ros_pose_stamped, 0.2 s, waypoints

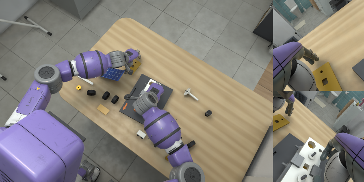R 578 -29 102, 0 -3 -100, 99 10 0, 22, tips 16 21 106, 17 72 107, 6 44 74, -10 40 66. L 693 169 32, 0 1 -100, -100 0 0, 96, tips 15 12 123, 23 -105 124, 7 -106 125, -10 -40 65. Base. Camera 271 -150 1058, 28 19 -94, 58 -82 0
right_pose: {position: {x: 0.5779, y: -0.0287, z: 0.1016}, orientation: {x: 0.670, y: 0.742, z: -0.009, w: 0.010}}
right_gripper: {position: 0.0218}
right_thumb: {thumb_x: 0.0162, thumb_y: 0.0212, thumb_z: 0.1062}
right_index: {index_x: 0.0167, index_y: 0.0723, index_z: 0.1073}
right_middle: {middle_x: 0.0061, middle_y: 0.0438, middle_z: 0.0743}
right_ring: {ring_x: -0.0101, ring_y: 0.0403, ring_z: 0.0657}
left_pose: {position: {x: 0.6929, y: 0.1693, z: 0.0321}, orientation: {x: -0.706, y: 0.708, z: 0.004, w: 0.005}}
left_gripper: {position: 0.0960}
left_thumb: {thumb_x: 0.0146, thumb_y: 0.0122, thumb_z: 0.1228}
left_index: {index_x: 0.0234, index_y: -0.1049, index_z: 0.1244}
left_middle: {middle_x: 0.0065, middle_y: -0.1060, middle_z: 0.1254}
left_ring: {ring_x: -0.0099, ring_y: -0.0401, ring_z: 0.0652}
base: {forward: 0.0000, left: 0.0000, turn_left: 0.000}

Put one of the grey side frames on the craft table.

right_pose: {position: {x: 0.5773, y: -0.0283, z: 0.0893}, orientation: {x: 0.670, y: 0.742, z: -0.013, w: 0.015}}
right_gripper: {position: 0.0217}
right_thumb: {thumb_x: 0.0162, thumb_y: 0.0211, thumb_z: 0.1063}
right_index: {index_x: 0.0167, index_y: 0.0718, index_z: 0.1074}
right_middle: {middle_x: 0.0061, middle_y: 0.0438, middle_z: 0.0744}
right_ring: {ring_x: -0.0102, ring_y: 0.0409, ring_z: 0.0653}
left_pose: {position: {x: 0.6928, y: 0.1690, z: 0.0605}, orientation: {x: -0.706, y: 0.708, z: 0.005, w: 0.004}}
left_thumb: {thumb_x: 0.0147, thumb_y: 0.0123, thumb_z: 0.1227}
left_index: {index_x: 0.0235, index_y: -0.1054, index_z: 0.1244}
left_middle: {middle_x: 0.0064, middle_y: -0.1066, middle_z: 0.1246}
left_ring: {ring_x: -0.0099, ring_y: -0.0402, ring_z: 0.0658}
base: {forward: 0.0000, left: 0.0001, turn_left: 0.000}
